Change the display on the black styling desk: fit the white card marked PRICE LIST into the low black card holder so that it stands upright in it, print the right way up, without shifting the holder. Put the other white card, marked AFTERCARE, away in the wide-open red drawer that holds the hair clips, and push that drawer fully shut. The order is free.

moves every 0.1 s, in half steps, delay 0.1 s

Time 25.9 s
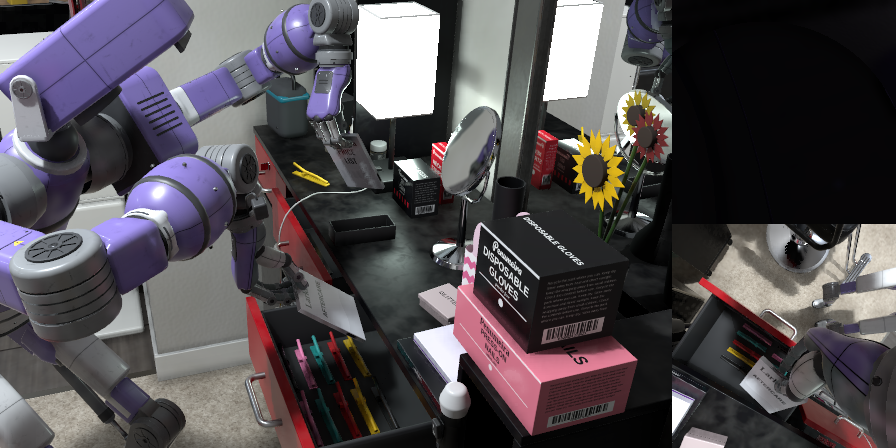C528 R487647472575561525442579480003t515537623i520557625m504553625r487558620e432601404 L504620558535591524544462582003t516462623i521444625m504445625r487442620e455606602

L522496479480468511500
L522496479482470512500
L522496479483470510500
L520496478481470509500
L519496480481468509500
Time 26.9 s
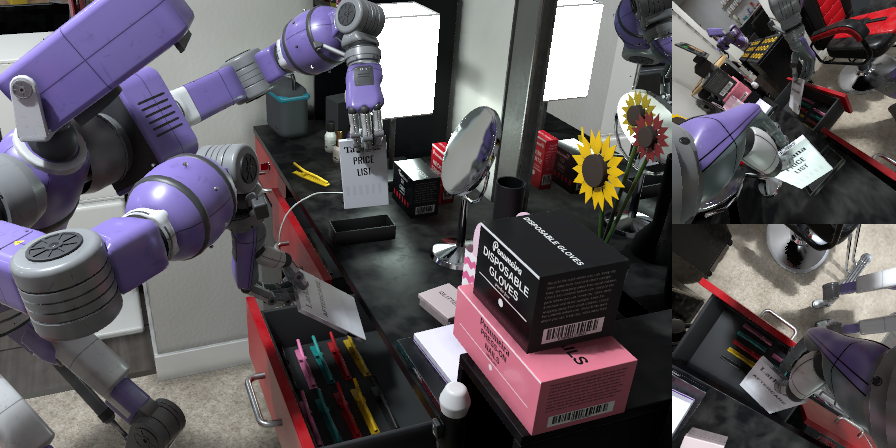C528 R487647472575561525442579480003t515537623i520557625m504553625r487558620e432601404 L514619546508600502493498600003t516462623i521444625m504445625r487442620e456605601

Rt499514495 L504512500483474508500
L502510501489482506500
L499506502492490503500
L499504502496496500500
hold
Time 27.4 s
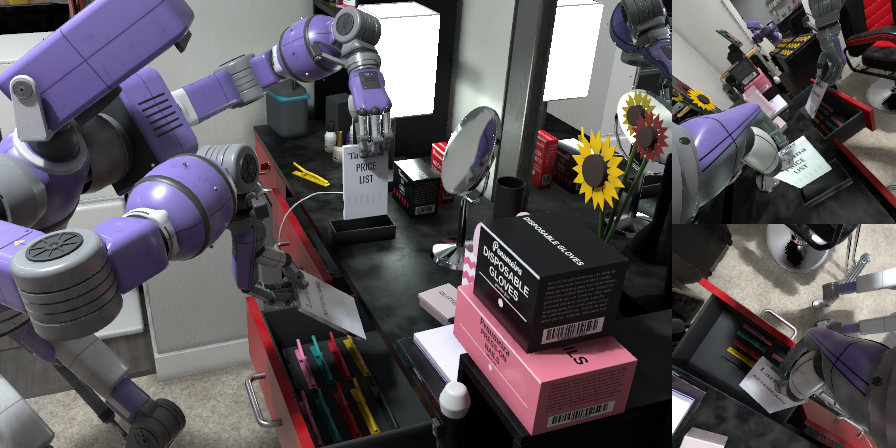C528 R487647472575561525442579481003t515537623i520557624m504553625r487558620e432601404 L515621546502600492476509597003t515463624i520445625m504445624r487442620e453608604

hold
hold
R502514501494498498500 L498506499504500502500
R504530502490492493500 L496514498507500503500
R506548502485488489500 L496522498507502503500
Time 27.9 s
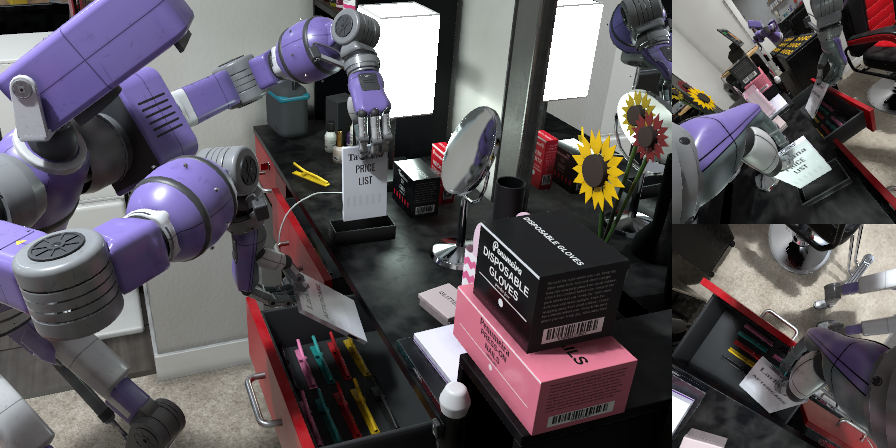C528 R488650472576561524444579476003t515537623i520557624m504553625r487558620e433602405 L514623546502600494475506597003t515463624i520445625m504445624r487442620e453608604

R509560504479486487500 L498530499506502501500
R518556508484488487500 L499532502
R530546511492492488500 L499528502
R538540512498498490500 L500522500
R544536514502500490500 L500516500
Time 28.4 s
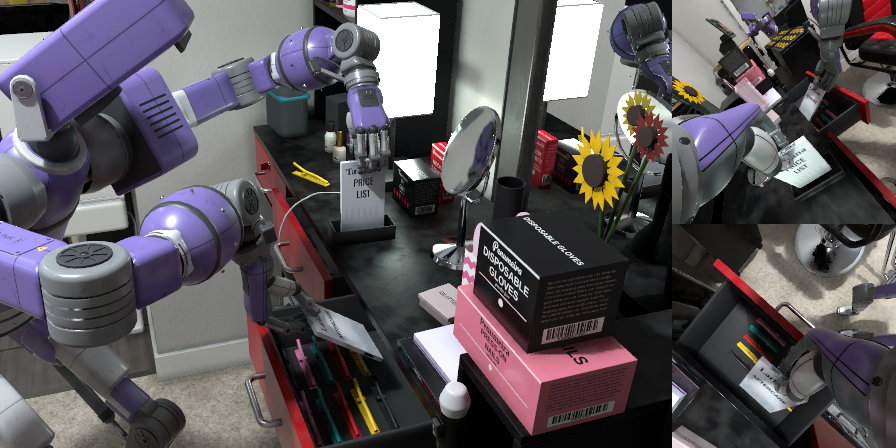C528 R495665474580554525456582463003t515537623i520556624m504553625r487558620e436608409 L514630546501600497476504597003t515463624i520445625m504445624r487442620e451610605

R545534517504500491500 L500510500
R544534514504500491500 L500506500
R536534513502500490500e508520517
R525536508503500488500e504522510
R517538505505500489500e500528504
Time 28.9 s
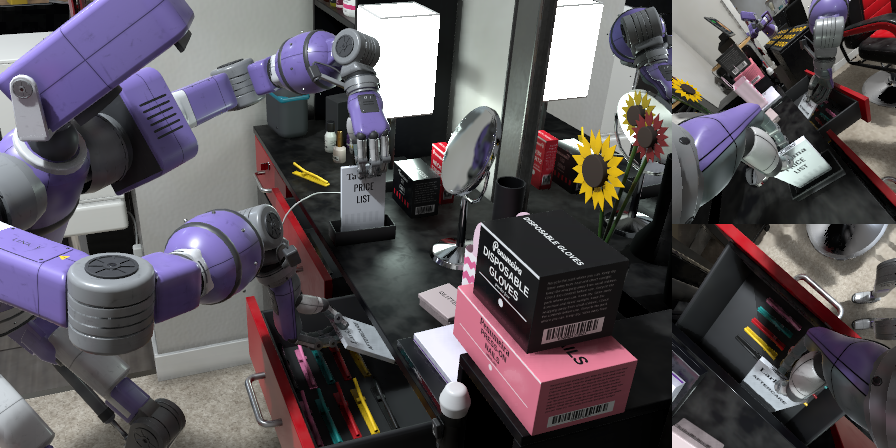C528 R504673478584547526463586466003t515537623i520556624m504553625r487558620e439615414 L514632546501600497476504597003t515463624i520445625m504445624r487442620e451610605

R514542504504500491500e500530504
R512538503
R509532504
R508520501495500511500
R504512500492500525500
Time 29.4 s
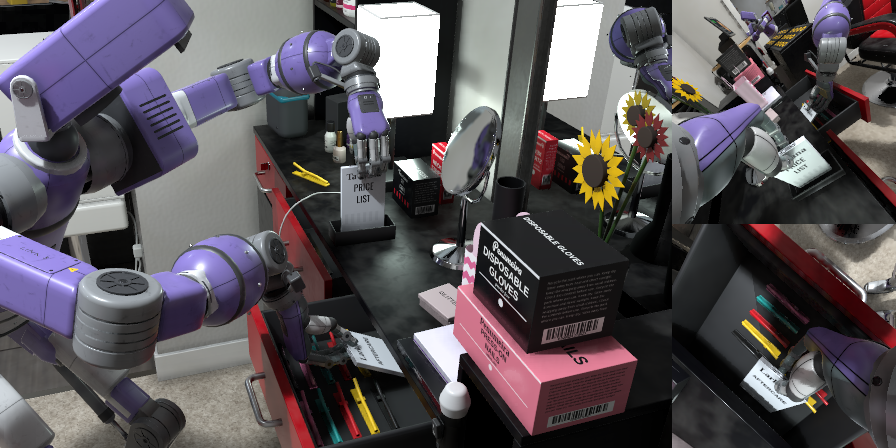C528 R507682479585546526464587466003t515537623i520556624m504553625r487558620e440621417 L514632546501600497476504597003t515463624i520445625m504445624r487442620e451610605

R504504502490500533500
R503504503490500535500
R504502502488500534500e517500546
R504504502488500534500e515514547
R502504501490500528500t499512496i500490496m500491496 Li500511495m500505498
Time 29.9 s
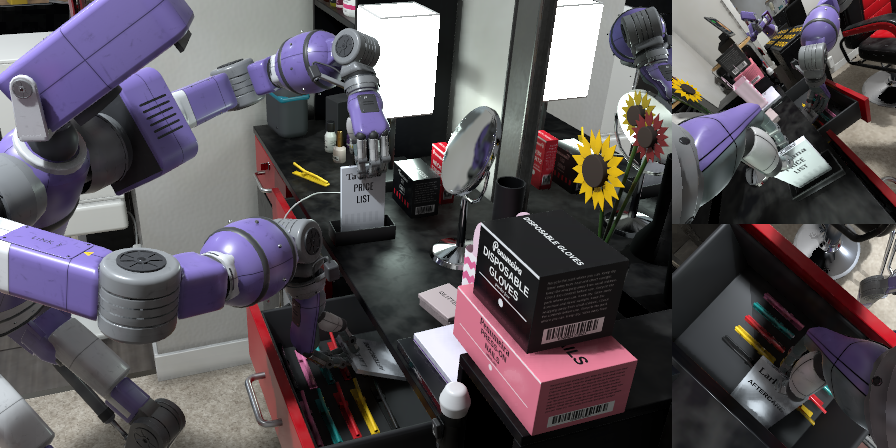C528 R508683478567571520440568458003t515538623i520558625m504554626r487558620e444620427 L514632546501600497476504597003t515463624i520445625m504445624r487442620e451610605

R502504501493500521500e509514536
R502502501497500512500
hold
hold
hold
L499502497502500501500
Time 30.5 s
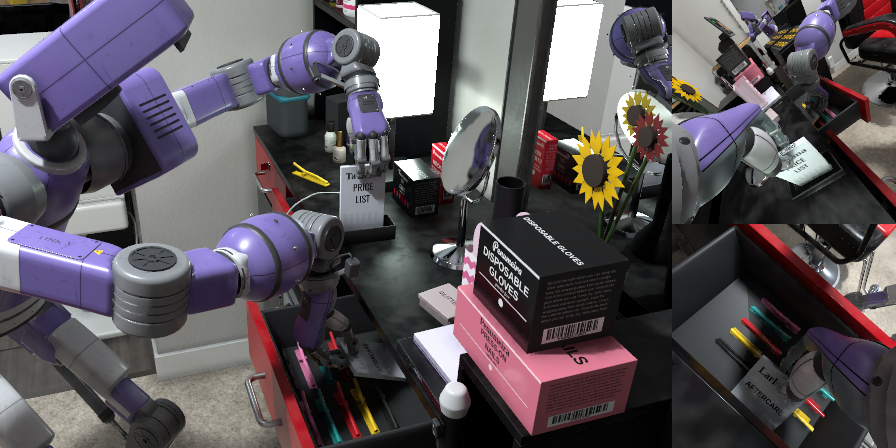C528 R508684479560578519434561457003t514539623i520559625m503555626r487558620e445622432 L514632546501600497476504597003t515463624i521445624m504444625r487442620e451610605

Rt499510497i500488495m502489494 L501502494506500501500
L501502492506500501500
L501502492506500501500
L502502496504500500500
hold
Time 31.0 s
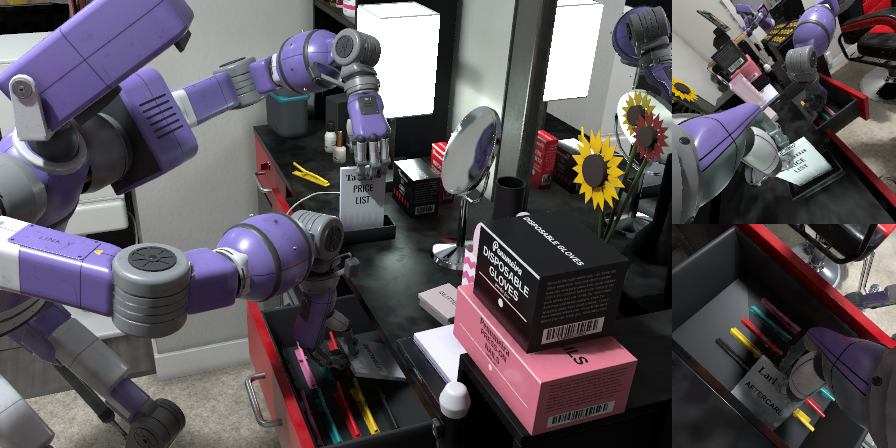C528 R508684479560578519434561457003t515538623i521558625m505555627r487558620e445622432 L514632544501600502476499597003t515463624i521445624m504444625r487442620e453609604

hold
Rt499508498i500491497m500491496 Lt501488496i499508497m500504498
Rt500503499i500497499m500497498 L500502500t500496499i500503499m500501500
Rt500499500i500501500m500501500r500501500 Lt500501500i500499500m500499500r500499500
Rt500499500i500501500m500501500r500502500 Lt500501500i500499500m500499500r500498500
Rt500498500i500501499m500501499r500503500 Lt500502500i500498500m500498500r500497500
Rt500498500i500502499m500502499r500503500 Lt500502500i500498500m500497500r500497500
Rt499493500i500505499m500507499r500506500 Lt500506500i500494500m500493500r500494500
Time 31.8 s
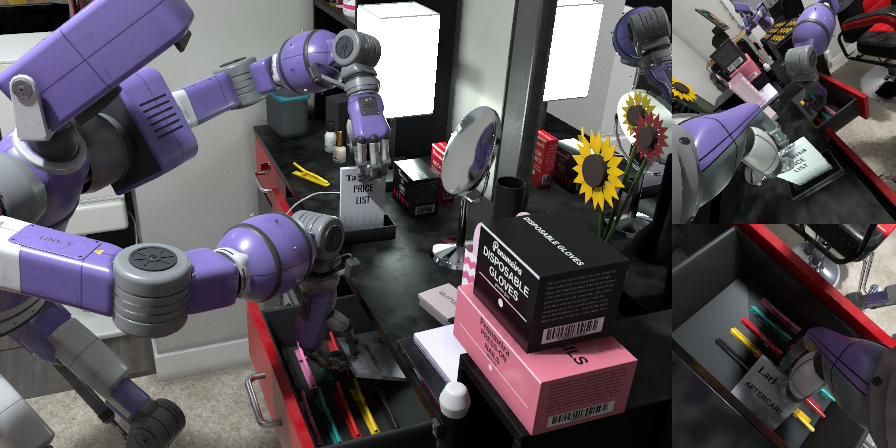C528 R508684479560578519434561456009t515536623i521561625m505557626r487561620e445622432 L514632544501600502476499597008t515466624i522443625m504442625r487439620e453609604

Rt499490501i500507500m500511499r500505501 Li500494500r500495501
Rt500492501i500505500m499508499 Li500494500m500495500r500497501
Rt500497501i500502501m499503500 Li500497501
R498500499
R494500498m500499500
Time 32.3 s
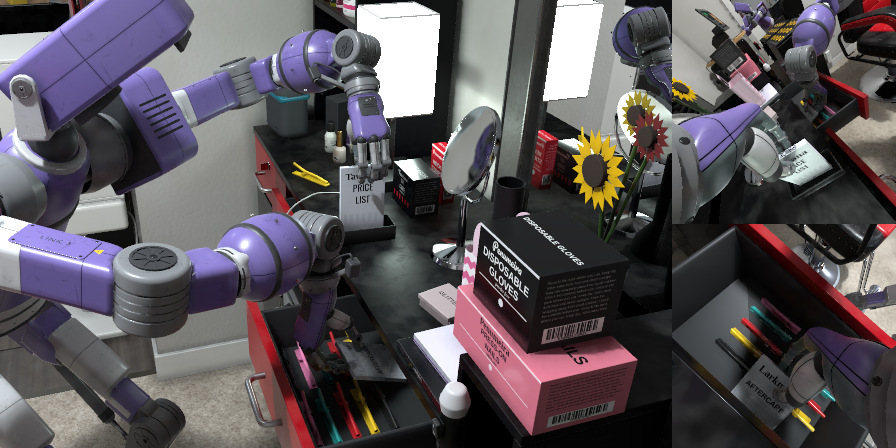C528 R507684479560578519434561456025t515527624i521568625m504566626r487566621e445622432 L514632544501600501476499597021t515471624i522436625m504435625r487435621e453609604

R491500496i500499500e498510490 Li499500500
R483500495e494516484
R477498492e492516479
R480490491i500499500
R483486495
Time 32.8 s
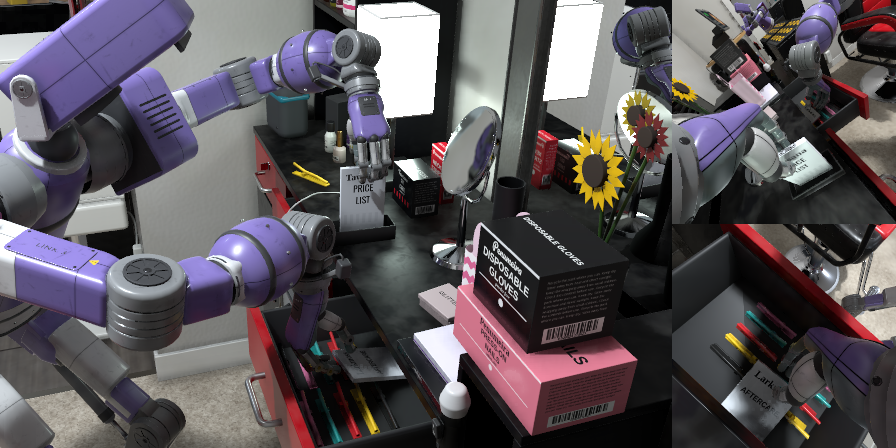C528 R503684477560578518434561456023t515528624i521567626m504566625r487566621e443624427 L514632544501600501476499597021t515471624i521436625m504435625r487435621e453609604

R490484498i500499500
R494486499
R496490498
hold
hold
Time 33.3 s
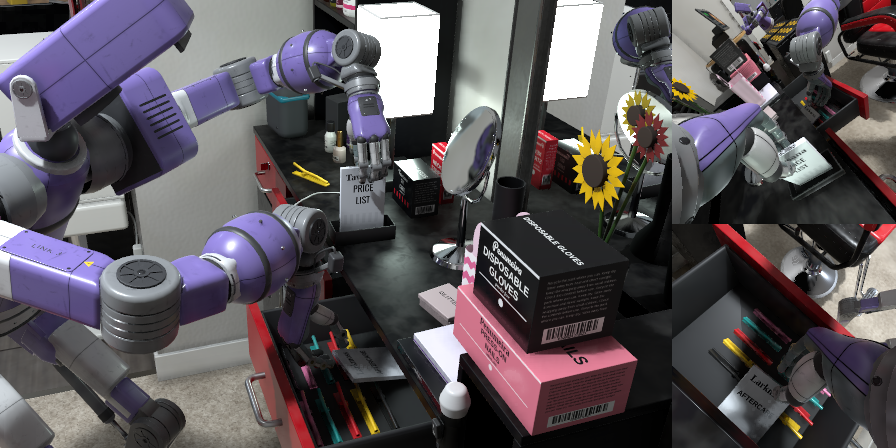C528 R501681477560578518434561456023t515528624i521566626m504566625r487566621e443623426 L514632544501600501476499597021t515471624i521436625m504435625r487435621e453609604

hold
hold
hold
R500488500500502500500t500505500i500494500m500495500r500496500 L500494500
R496472498503502499500 L500486500
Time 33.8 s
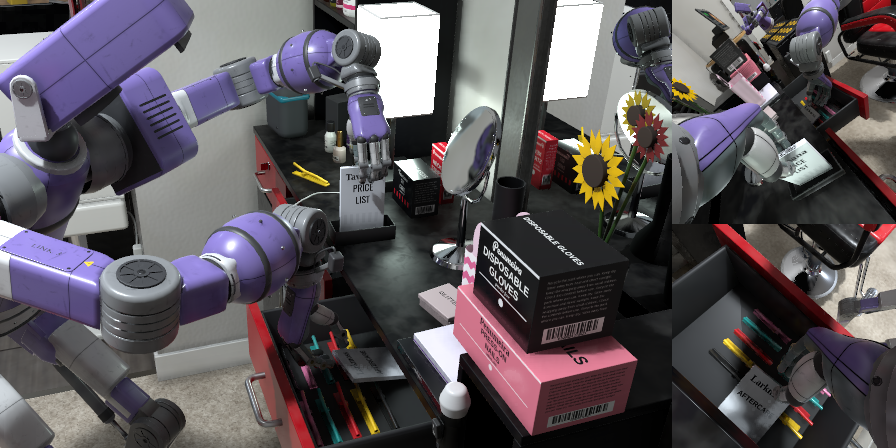C528 R501680477560578518433561457021t515528624i521565626m504565625r487565621e443622426 L514632544501600501476499597021t515471624i521436625m504435625r487435621e453609604

R492450494506504496500i500494500m500495500r500496500 L500474500
R485436489509506495500t500504500i500495500m500495500r500496500 L498464499
R470432479511508494500t500504500r500496500 L491456501
R458440467511508494500t500504500r500496500 L481454505
R442458453513510495500t501504499i500496499 L460454513
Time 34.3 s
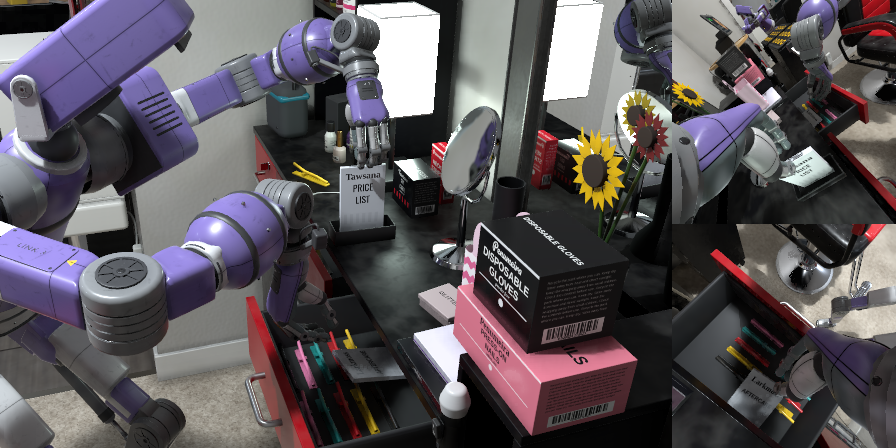C528 R496665472564574521434567465007t515535624i521557626m504557625r487559621e439617415 L512622545501600501476499597021t515471624i521436625m504435625r487435621e454607603

R428476444513510495500t500501500i500500499 L439460522
R420492438511508494500i500501500 L421472532
R419502440511506494500 L416482540
R426520449508506497500 L415490542
R438538461505504498500 L423494539e449524522
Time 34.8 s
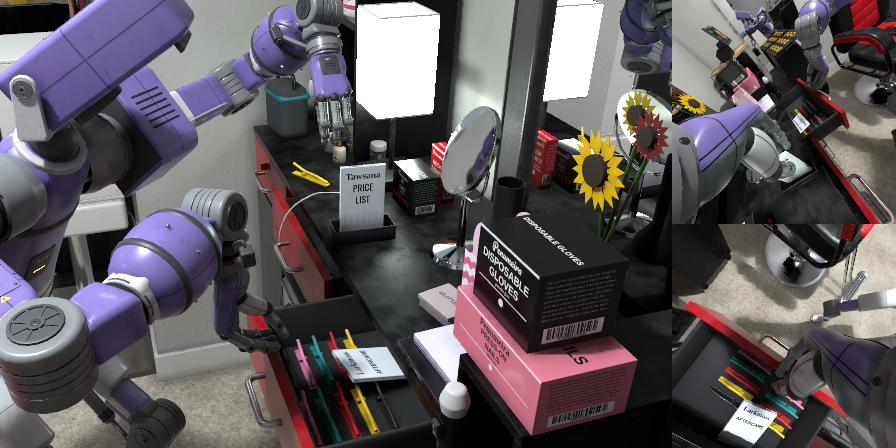C528 R476662458570567523437574477006t515536624i521557626m504557625r487557621e423620393 L493615553502600501476499597021t515471624i521436625m504435625r487435621e444615608

R458556476 L439496531
R478564491502502501500 L459498520
R502556501 L481498509
R519540506
R537522511
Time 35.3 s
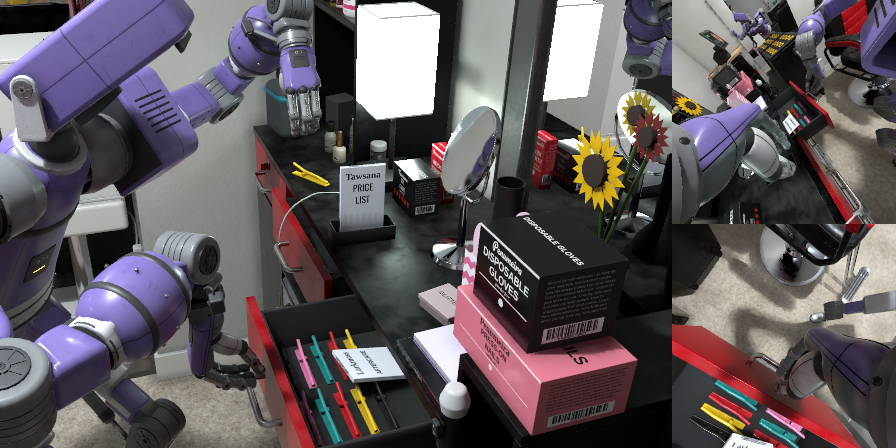C528 R472676455571567523436574479006t515536624i521557626m504557625r487557621e417628390 L483615558502600501476499597021t515471624i521436625m504435625r487435621e438618610

R551506517
R567500522
R577500524t500495502
R580500525t500494502
R579500525t500493502e545488547
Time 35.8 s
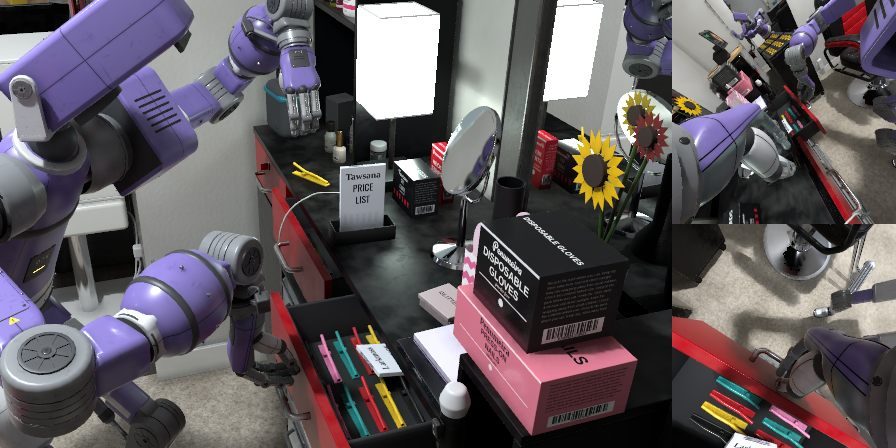C528 R491677461570567523436574479002t515541623i521557626m504557625r487557621e427628400 L483615558501600502476499597021t515471624i521436625m504435625r487435621e438618610

R580500525t500493502
R579498525t500492502
R576498526t500492502
R570498523t500491502
R557498520
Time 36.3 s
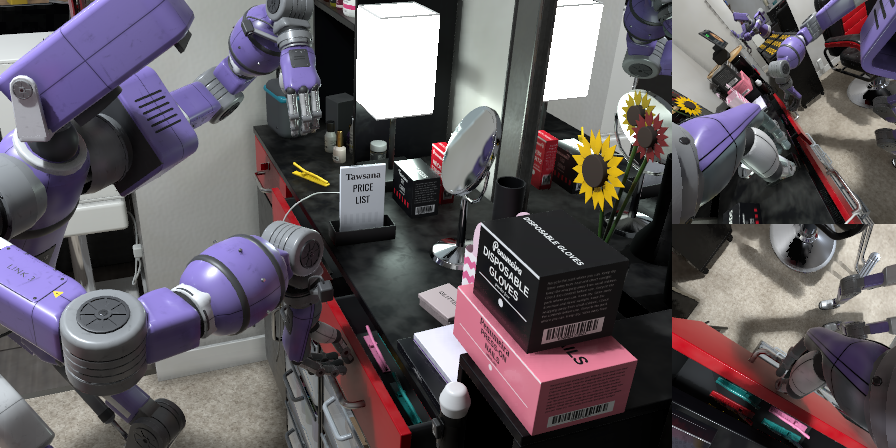C528 R508677467570567523436574479003t515539624i521557626m504557625r487557621e438626414 L483615558501600502476499597021t515471624i521436625m504435625r487435621e438618610

R544498514t500490502
R532500511
R525500508
R519500506t499493502
R514500504
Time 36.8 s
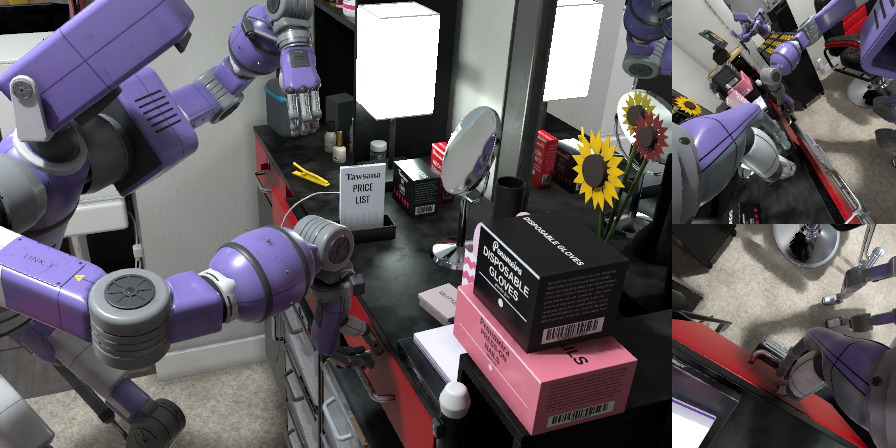C528 R516676469570567523436574479005t515537624i521557626m504557625r487557621e441625422 L483614558501600502476499597021t515471624i521436625m504435625r487435621e438618610

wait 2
Rt499489503
Rt499488503
Rt499487503
Rt499486503
hold
Rt499485503 L504502500
Rt499484503
hold
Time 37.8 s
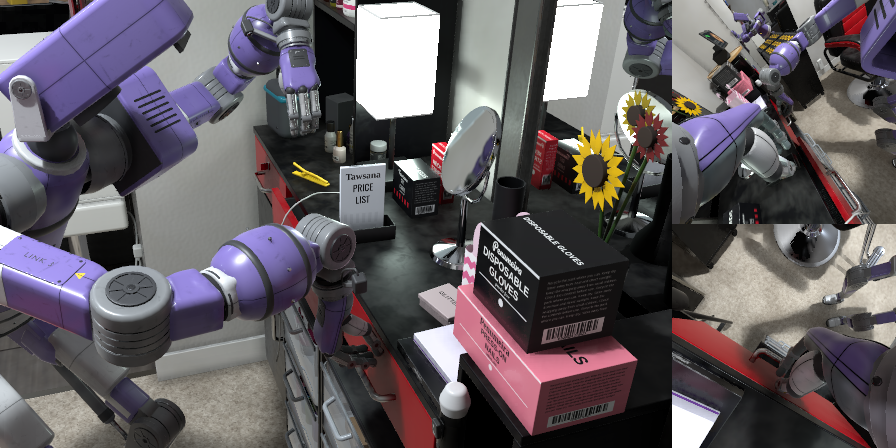C528 R517676469571567523436574479003t515540624i521557626m504557625r487557621e442625422 L483615558501600501476499597021t515471624i521436625m504435625r487435621e438618610

Rt499483503 L502500501
hold
R501502503t499477502i500505500m500505500r500505500
R494502499t499469501i500510500m500511500r500510500
R478496495t499465499i500512500m500512500r500510500
R460488487t500469499r500509500
R446474484t500478499
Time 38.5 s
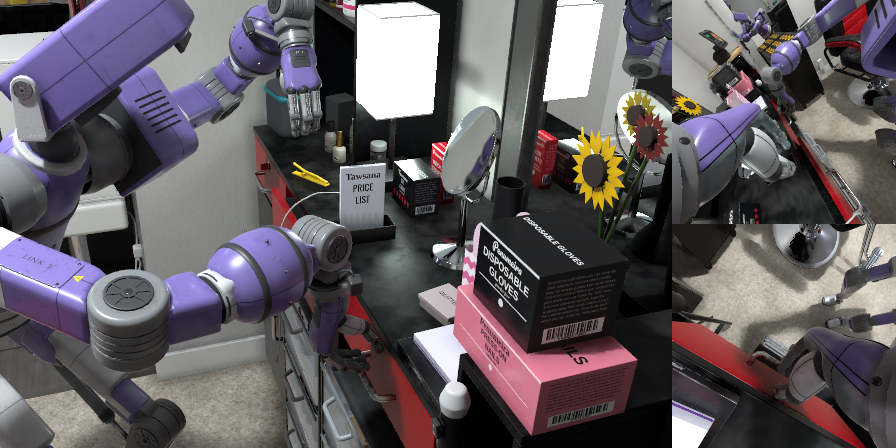C528 R513676469571567523436574479034t515519624i521568626m504568625r487567621e439625417 L483615558501600501476499597021t515471624i521436625m504435625r487435621e438618610

R439456481t501491499
R437440480t500512501
R437428480t500518501
R445434481t499517501
R461452485
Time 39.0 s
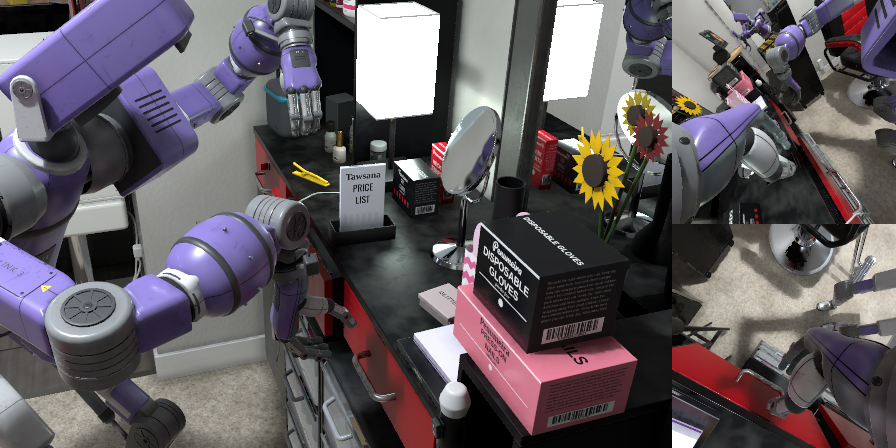C528 R497660463571566523437575479035t515519625i521570626m504570625r487571621e433619405 L483615558501600501476499597021t515471624i521436625m504435625r487435621e438618610

R475472492
hold
hold
hold
R498500499
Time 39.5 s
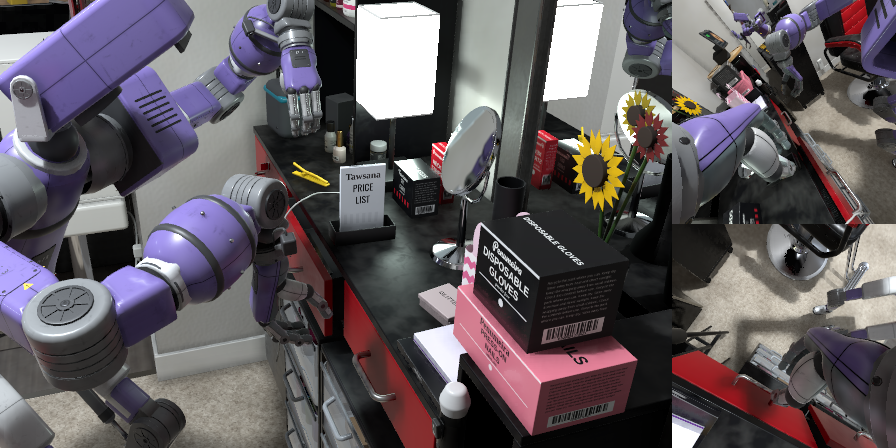C528 R494657462571567523436574479032t515523625i521570626m504570625r487571621e432617403 L483615558501600501476499597021t515471624i521436625m504435625r487435621e438618610

hold
hold
hold
hold
hold
hold
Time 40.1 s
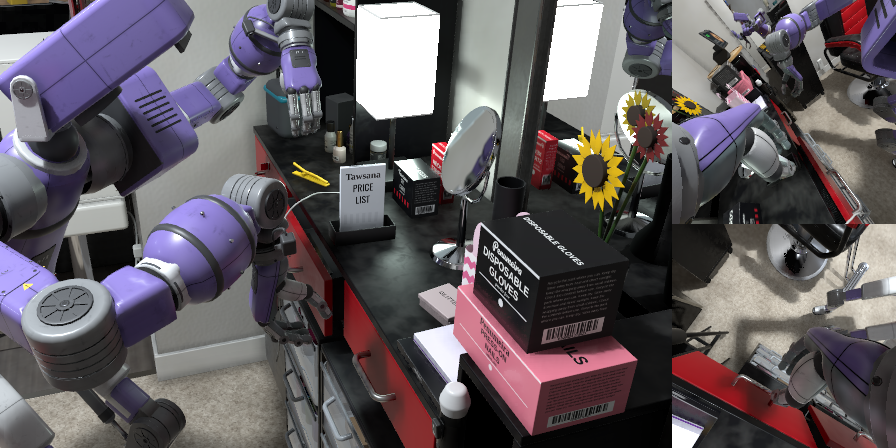C528 R494657462571567523436574479032t515523625i521570626m504570625r487571621e432617403 L483615558501600501476499597021t515471624i521436625m504435625r487435621e438618610

hold
hold
hold
hold
hold
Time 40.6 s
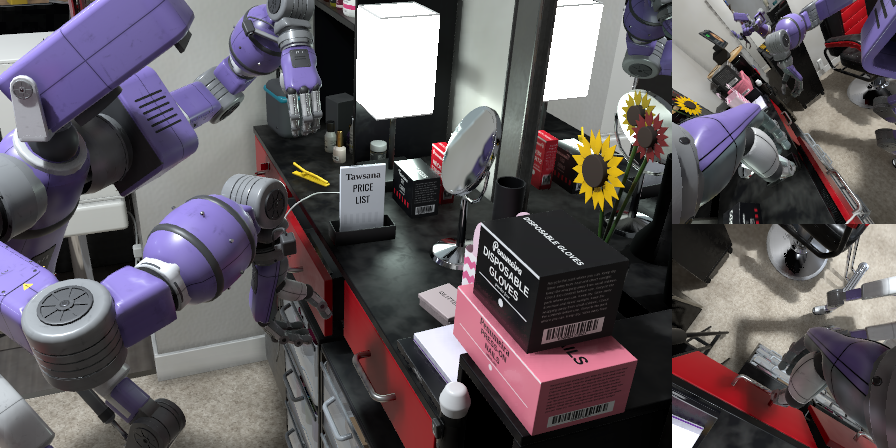C528 R494657462571567523436574479032t515523625i521570626m504570625r487571621e432617403 L483615558501600501476499597021t515471624i521436625m504435625r487435621e438618610

done
